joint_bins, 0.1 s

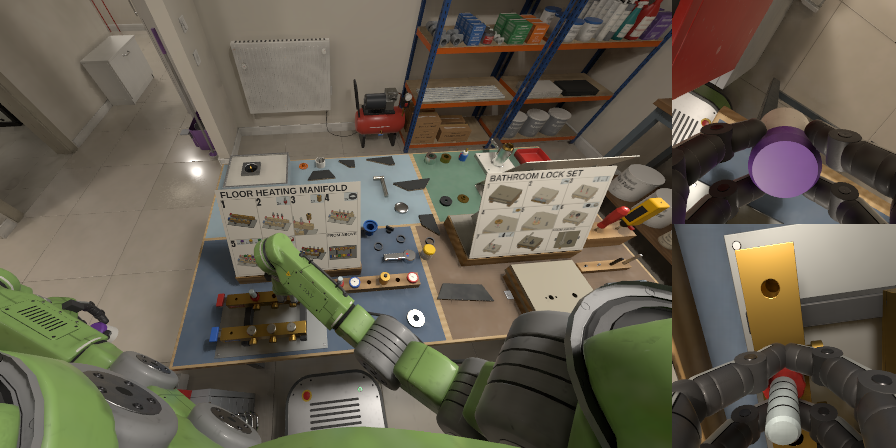R joints -44 -5 48 56 137 123 8, 394 105 90, 0 0 -100, -99 13 0, 0, tips 19 -4 145, 18 5 145, -18 4 145, -18 -5 145. L joints 59 -17 81 43 127 138 -80, 300 558 201, 0 0 -100, 86 51 0, 21, tips 18 19 145, 18 -18 145, -18 -17 145, -18 18 145. Torso joints 847. Base. Head -6 54. Camera 104 -4 844, 58 -6 -81, -10 -99 0

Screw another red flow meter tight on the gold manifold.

128 130 122 133 127 130 167 0 128 128 128 128 128 128 128 128 128 128 128 128 128 128 128 128 128 128 128 13 128 128 128 128 128 128 128 128 128 128 128 128 128 128 128 128 128 128
